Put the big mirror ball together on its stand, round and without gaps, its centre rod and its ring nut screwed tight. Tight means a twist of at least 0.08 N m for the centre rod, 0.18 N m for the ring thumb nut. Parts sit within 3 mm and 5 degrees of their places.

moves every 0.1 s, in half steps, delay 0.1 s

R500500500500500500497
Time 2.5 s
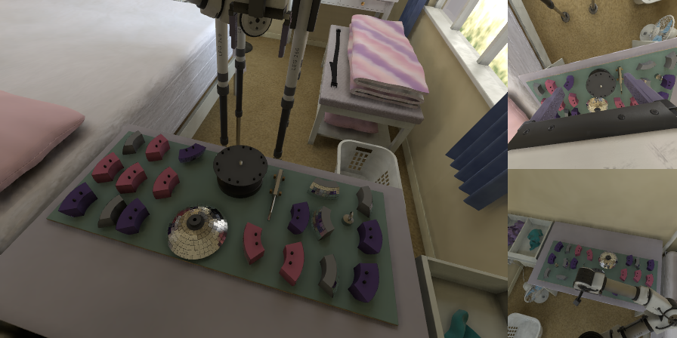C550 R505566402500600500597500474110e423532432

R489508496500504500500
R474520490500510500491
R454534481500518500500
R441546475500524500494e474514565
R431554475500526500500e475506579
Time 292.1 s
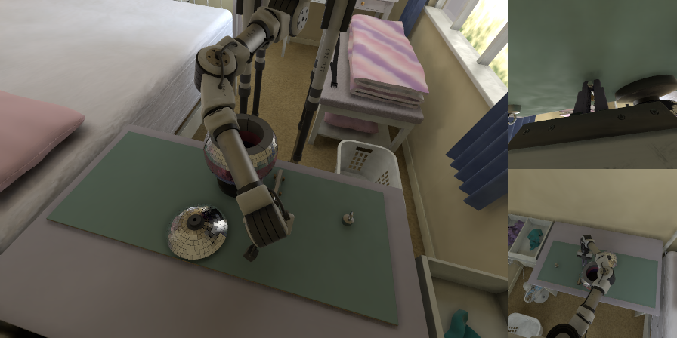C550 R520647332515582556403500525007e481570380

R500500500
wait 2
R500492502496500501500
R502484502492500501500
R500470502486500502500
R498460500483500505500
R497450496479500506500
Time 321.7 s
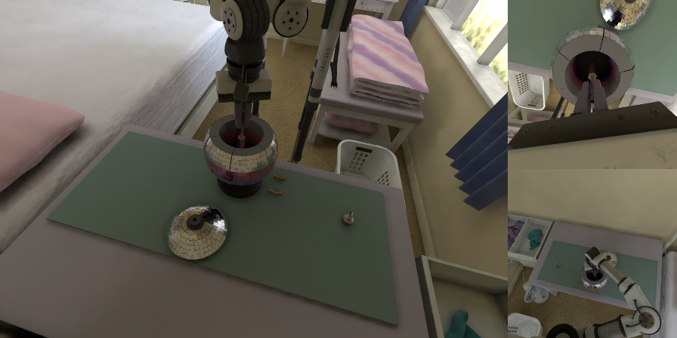C550 R498595363500600500402500480007e449521438

hold
hold
hold
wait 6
Re485534496
Re474568490
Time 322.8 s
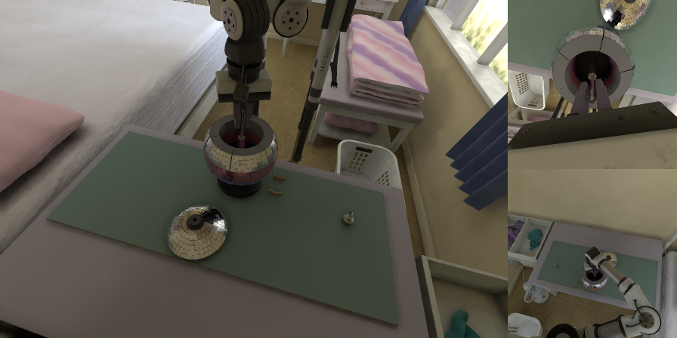C550 R498595363500600500402500480014e449521438

Re469586487
Re475586486
Re481588483
Re487588482
Re492588479
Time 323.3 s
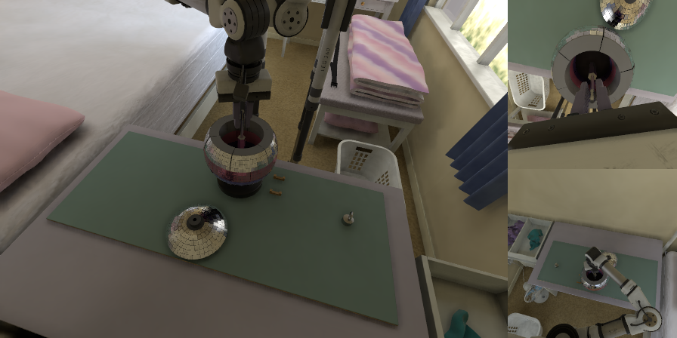C550 R498595364500600500402500480014e442541435

Re496588478
Re500586476
Re508586472
Re509566478
hold
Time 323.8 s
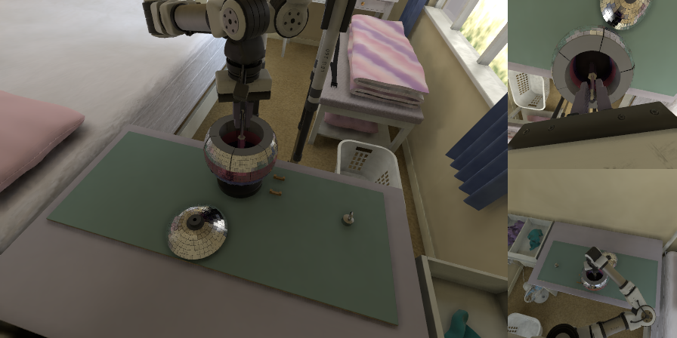C550 R498595364500600500402500480014e442563429

hold
hold
hold
R500500500500496500500
R500500500500474500500
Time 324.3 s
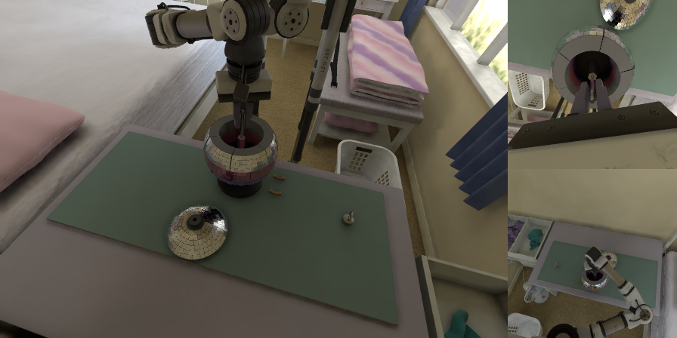C550 R498595363500600500402500480014e443567428

R500500500500450500500
R500500500500436500500
R500500500500434500500
R500500500500434500500
R500500500500434500500
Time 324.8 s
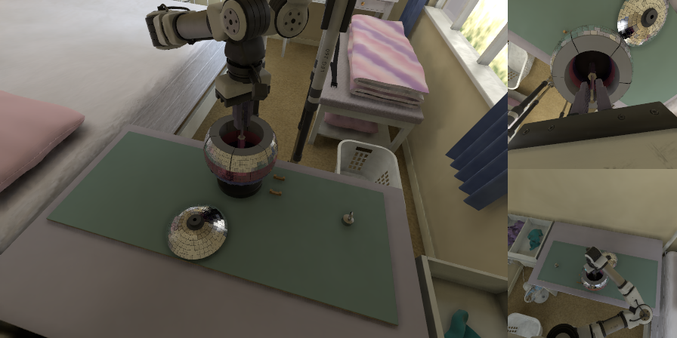C550 R498595363500600500421500439014e443567428

R500500500500434500500
R500500500500434500500
R500500500500434500500
R500500500500432500500
R500500502500432500500
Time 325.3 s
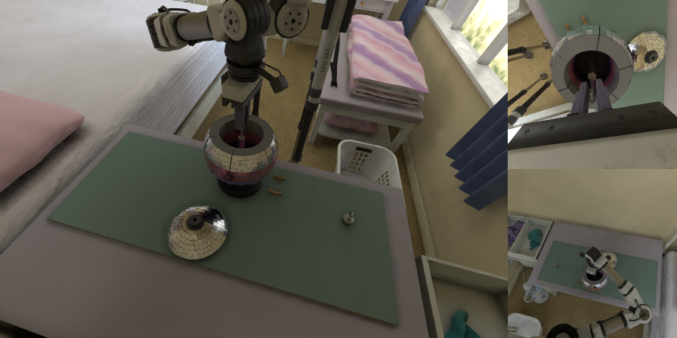C550 R498595363500600500467500405014e443568428

R500500502500434500500
R500500500500434500500
R500500498502434500500
R500500498502434500500
R500500500500434500500
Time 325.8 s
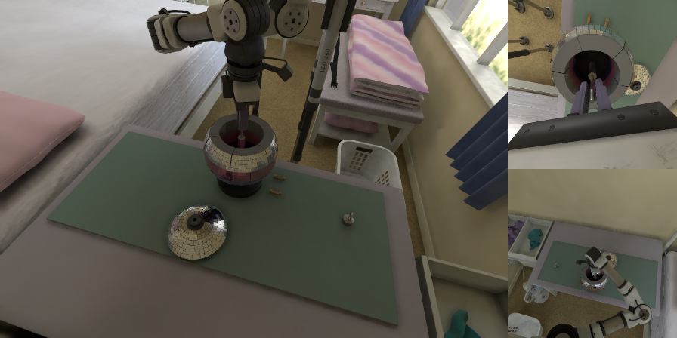C550 R498595363500600501525501403014e443569427

R500500500500434500500
R500500500500434500500
R500500500500434500500
R500500500500434500500
R500500500500434500500
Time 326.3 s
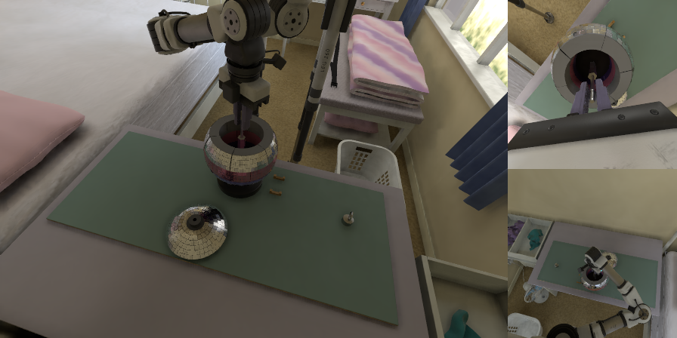C550 R498595364500600500574500433014e443570427

R500500500500434500500
R500500500500432500500
R500500500500432500500
R500500500500434500500
R500500502500434500500
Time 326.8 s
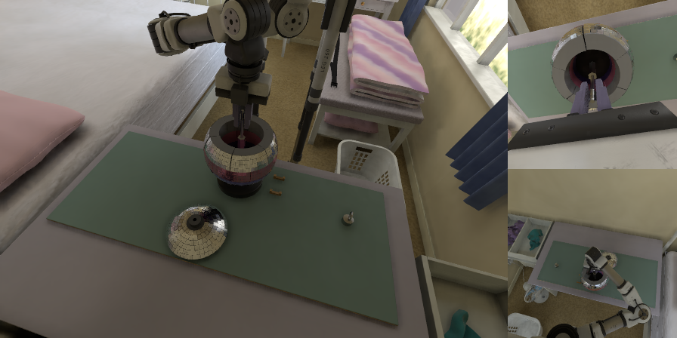C550 R498595364500600500599500485014e444571427

R500500502500438500500
R500500500500460500500
R500500498500484500500
hold
hold
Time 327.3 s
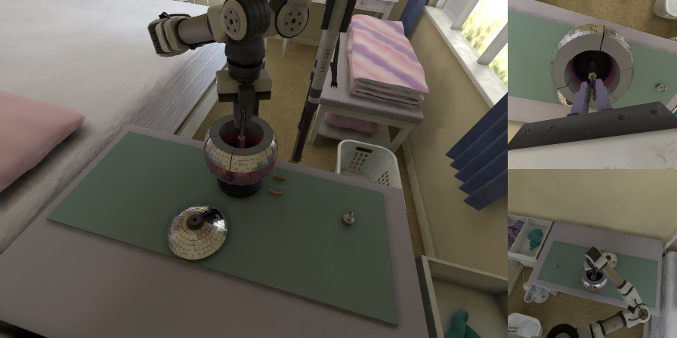C550 R498595364500600500598500520014e444572426

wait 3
R500500500500500500494
hold
R500500500500500500494
hold
R500500500500500500497
hold
hold
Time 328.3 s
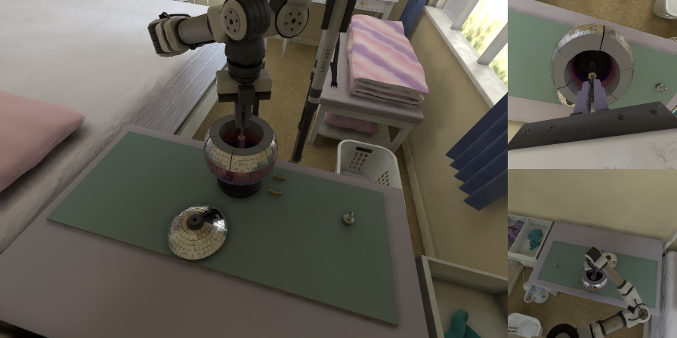C550 R498595363500600500598500520008e444572426

hold
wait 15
R500500500500518500500
R500500500500550500500
R500500500500576500500
R500500500500584500500
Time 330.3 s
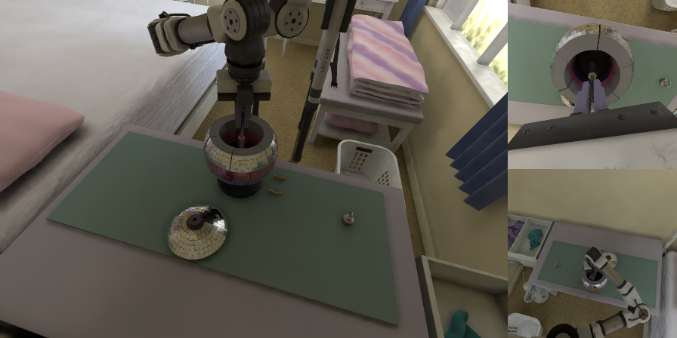C550 R498595363500600500600500505007e444571427

R500500500500586500500
R500500500500586500500
R500500500500586500500
R500500500500586500500
R500500500500586500500
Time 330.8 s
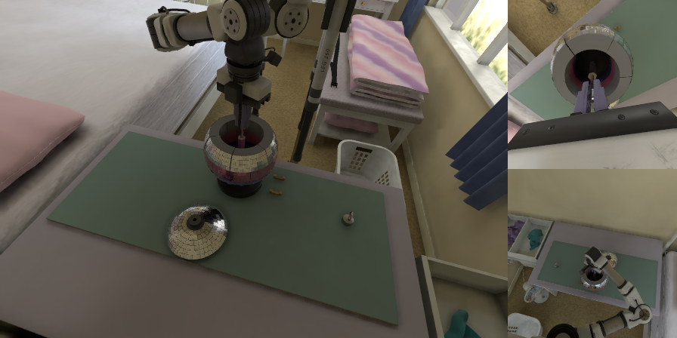C550 R498595364500600500577500436007e443568428

R500500500500586500500
R500500500500586500500
R500500500500586500500
R500500500500586500500
R500500500500586500500
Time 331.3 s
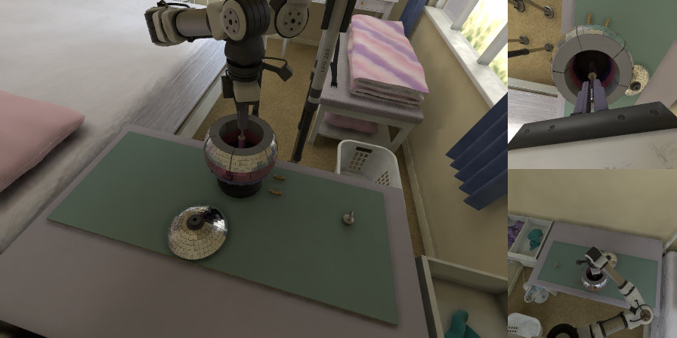C550 R498595364500600500513500401007e442565429

R500500500500586500500
R500500500500586500500
R502500500500586500500
R502500500500586500500
R500500500500586500500
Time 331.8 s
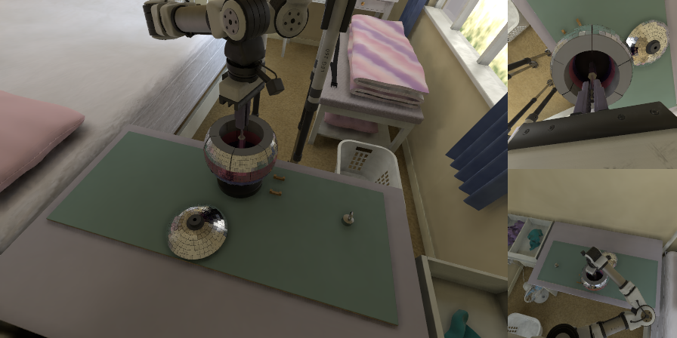C550 R498595364500600500442500419007e442561430

R500500500500586500500
R500500500500586500500
R500500500500586500500
R500500500500586500500
R500500500500586500500
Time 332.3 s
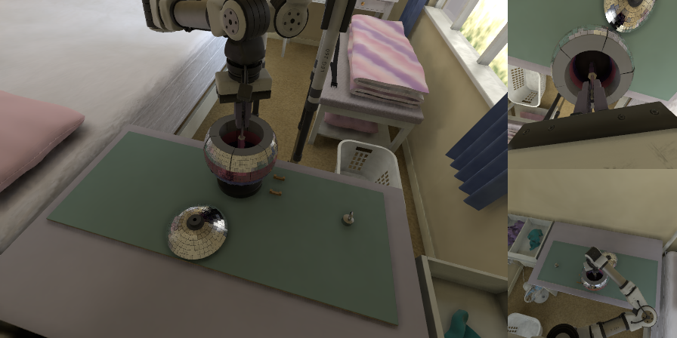C550 R498595364500600500402500480007e442557431

R500500500500568500500
R500500500500536500500
hold
hold
R500500500500500500507
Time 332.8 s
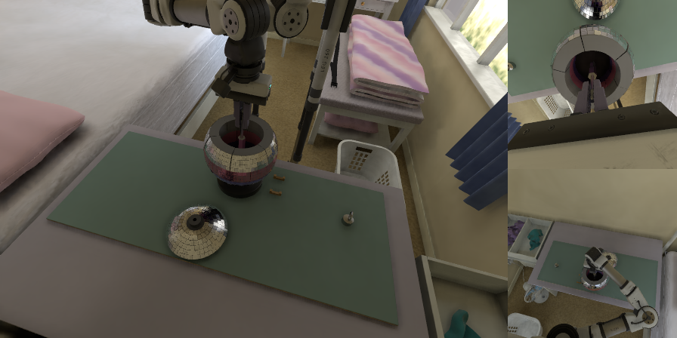C550 R498595364500600500403500526007e441554432

hold
hold
hold
hold
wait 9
R500500500500486500500
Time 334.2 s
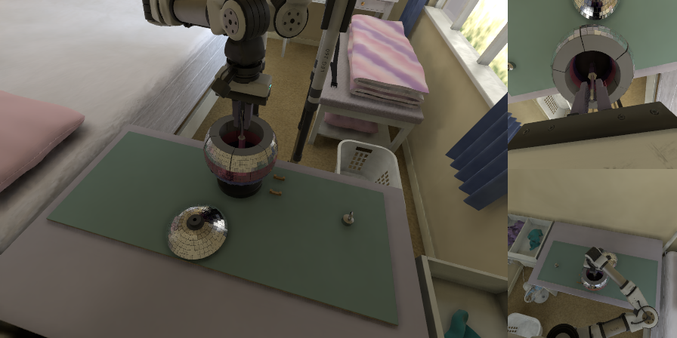C550 R498595364500600500403500526014e441554432

R500500500500462500500
R500500500500442500500
R500500500500434500500
R500500500500432500500
R500500498500434500500
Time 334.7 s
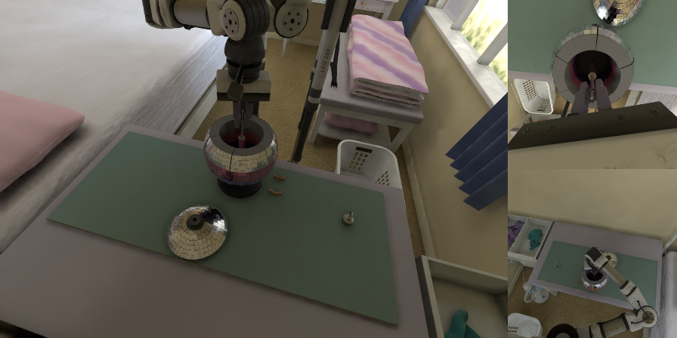C550 R498595364500600500401500486014e441555432

R500500500500434500500
R500500500500434500500
R500500500500434500500
R500500500500434500500
R500500500500434500500
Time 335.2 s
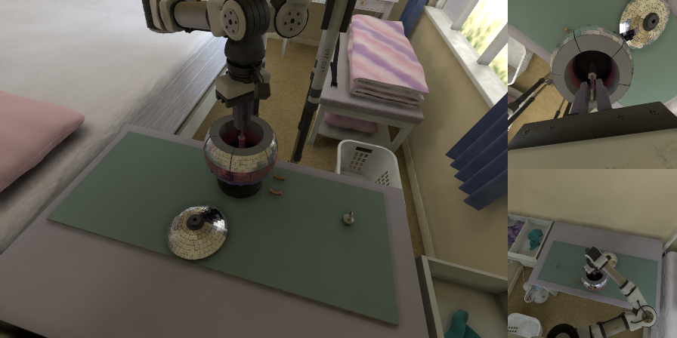C550 R498595364500600500425500434014e442558431

R500500502500434500500
R500500500500434500500
R500500500500432500500
R500500500500432500500
R500500500500434500500
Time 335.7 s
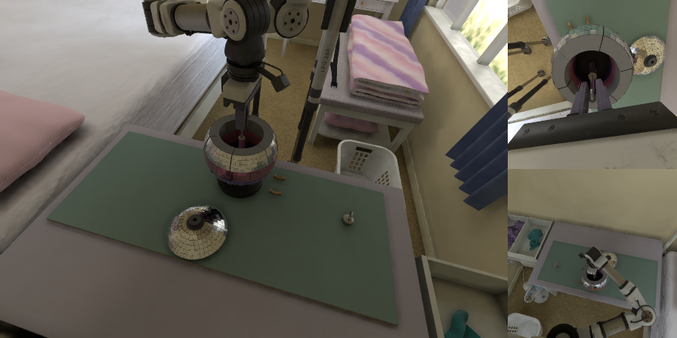C550 R498595364500600500474500403014e442560430

R500500500500434500500
R500500498502434500500
R500500498502434500500
R500500500500434500500
R500500502500434500500
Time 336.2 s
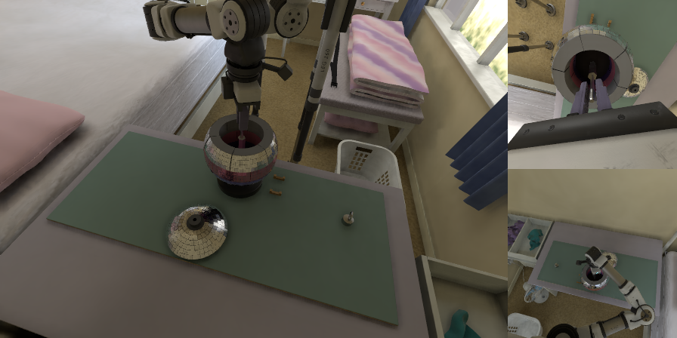C550 R498595363500600501531501405014e442562429

R500500502500434500500
R502500500500434500500
R500502498500432500500
R500500500500432500500
R500500500500434500500
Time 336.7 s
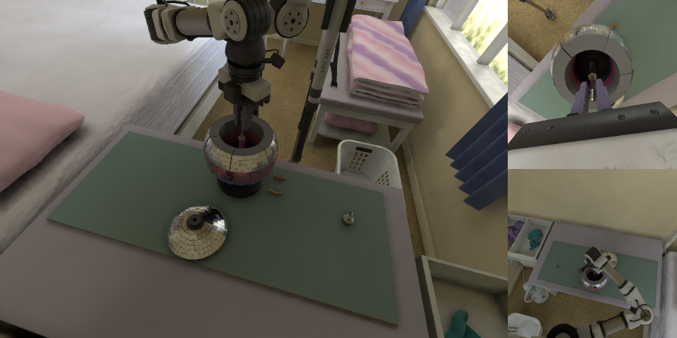C550 R498595363500600501578501438014e442564429

R500500500500434500500
R500500500500448500500
R500500500500472500500
hold
hold
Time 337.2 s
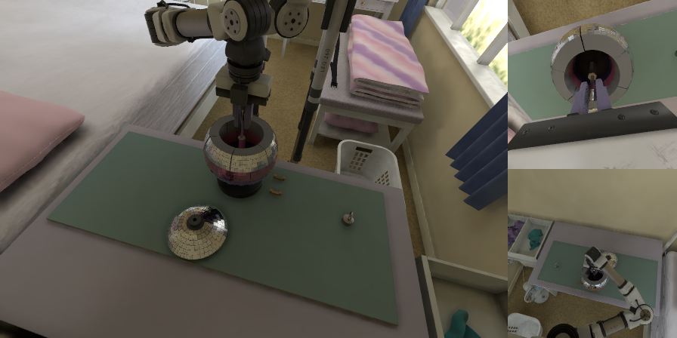C550 R498595364500600500597500475014e442565428

hold
R498500500
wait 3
R500500500500500500494
hold
R500500500500500500494
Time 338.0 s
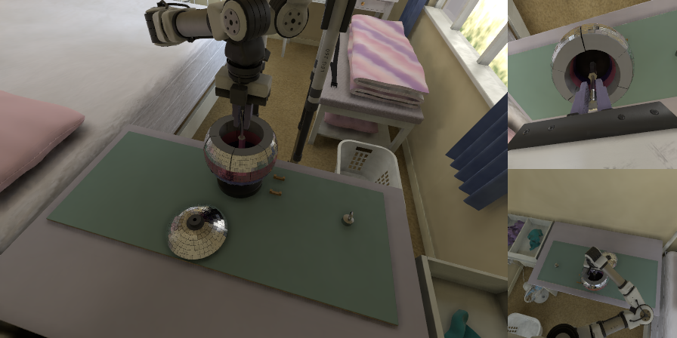C550 R498595364500600500597500475014e442565428

R500500500500500500497
hold
hold
R500500500500500500497
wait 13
R500500500500518500500
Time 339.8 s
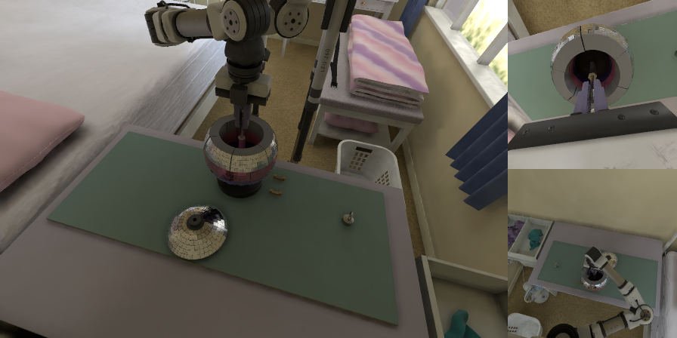C550 R498595364500600500597500475007e442566428

R500500500500550502500
R500500500500576502500
R500500500500584500500
R500500500500586500500
R500500500500586500500
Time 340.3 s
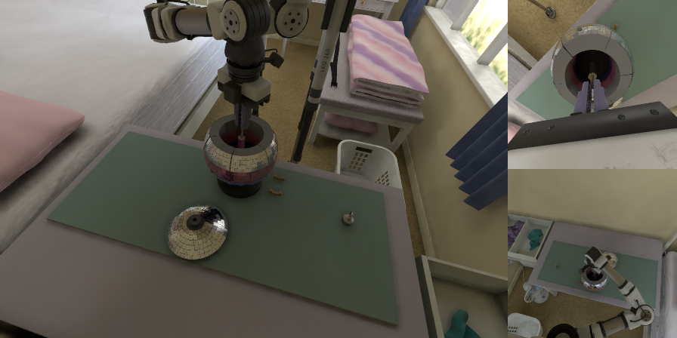C550 R498595364500600500572500430007e442564429

R500500500500586502500
R500500500500586502500
R500500500500586500500
R500500500500586500500
R500500500500586500500
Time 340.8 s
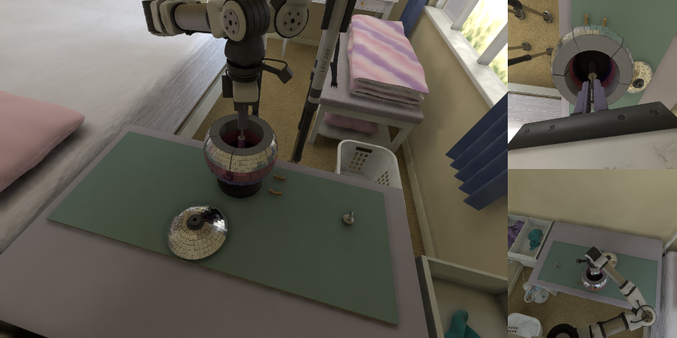C550 R498595364500600500505500400007e442560430

R500500500500586500500
R500500500500586500500
R500500500500586500500
R500500500500586500500
R500500500500586500500
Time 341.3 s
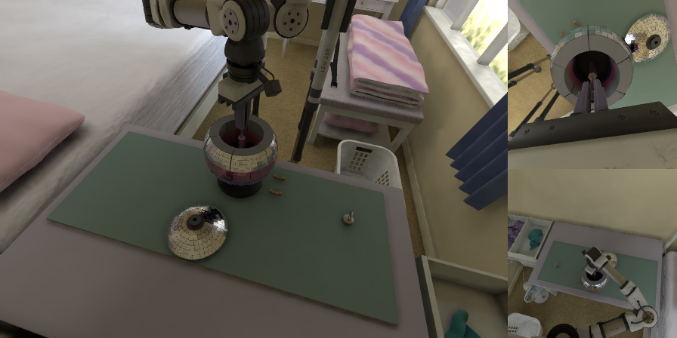C550 R498595364500600500435500424007e441555432

R500500500500584500500
R500500500500584500500
R500500500500586500500
R500500500500586500500
R500500500500586500500
